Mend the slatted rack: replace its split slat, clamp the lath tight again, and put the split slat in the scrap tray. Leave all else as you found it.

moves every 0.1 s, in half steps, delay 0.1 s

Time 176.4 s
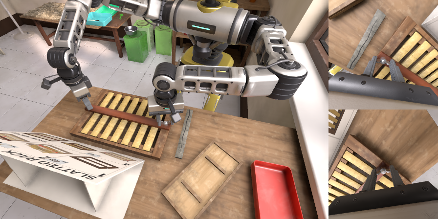C551 R420629361499600500450499587037e434547427 L499629337500600500400500501036e571571329

R500500500498598499500e497504501 L500502500500598500500
R500502500500582500500 L500500500498582499500
R500500500500546500500e501500498 L500500500500546500500
L500500500500514500500
hold
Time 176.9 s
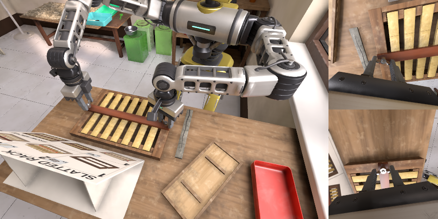C551 R420629361499600500517500599037e434547427 L499629337500600500423500564036e571571329

hold
R500500500500500500512 L500500500500500500512
hold
hold
hold
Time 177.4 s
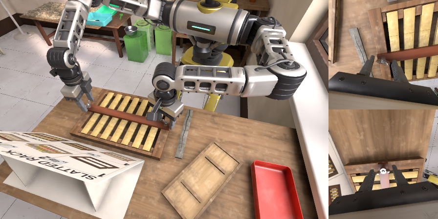C551 R420629361499600500517500599049e434547427 L499629337500600500423500564048e571571329

R500500500500492500500 L500500500500492500500
R500500500500462500500 L500500500500462500500
R500502500502430501500 L500500500500430500500
R500502500502408501500 L500500500500408500500
R500500500500396500500e486518510 L500500500500396500500
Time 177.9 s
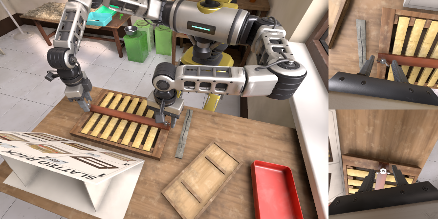C551 R420629361499600500488499599049e433548427 L499629337500600500409500540048e571571329

R500500500500390500500 L500500500500390500500
R500500500502390501500 L499500502500390500500
R500500500502392501500 L499500502500392500500
R500498500501392498500e491516507 L500500500500392500500
R502500501501390498500 L500500500500390500500
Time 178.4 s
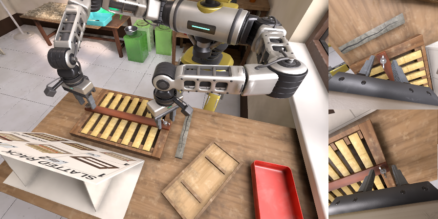C551 R420629361499600500405499532049e431552429 L499629337500600500424500435048e571570330

R500502500502390501500 L501500498500390500500e500488500
R500500500502392501500e494514504 L500500500500390500500
R500500500500392500500 L500500500500390500500e501492503
R500500500501390498500 L500500500500392500500
R500498500503392499500 L500496500500394500500
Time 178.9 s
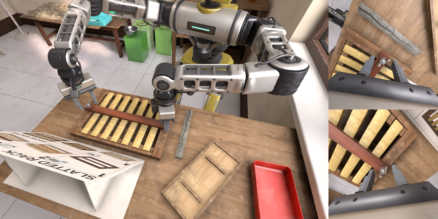C551 R420629361499600500425499434049e429556431 L499629337500600500518500402048e571568330

R500500500502402501500e501496498 L502500501500402500500
R500502500500420500500 L500502500500418500500
R500500500500454500500 L500500500500454500500
hold
L500500500
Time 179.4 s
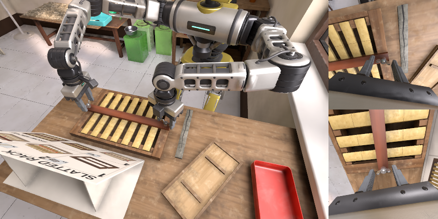C551 R420629361499600500484500401049e428557431 L499629337500600500577500436048e571566330

L500500500500500500500
hold
R500500500500500500485 L500500500500500500485
hold
hold
